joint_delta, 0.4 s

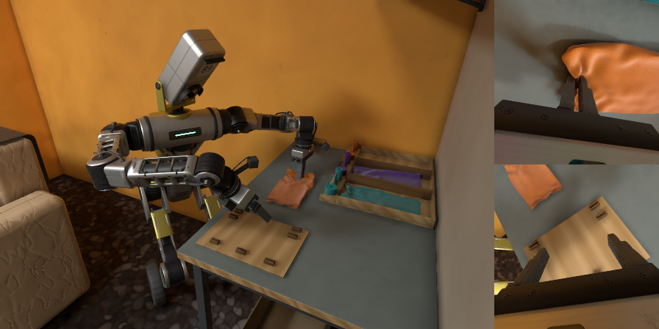R joints 93 13 -82 64 119 -75 -53, 509 64 850, -14 60 -79, 97 22 0, 100. L joints -43 70 55 130 87 -106 55, 263 407 755, 2 -4 -100, 52 -86 5, 8. Torso joints 197. Base. Camera 1123 -258 1321, -81 40 -44, 45 89 -1

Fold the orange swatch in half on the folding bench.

L522534514506531479541498 B500500500
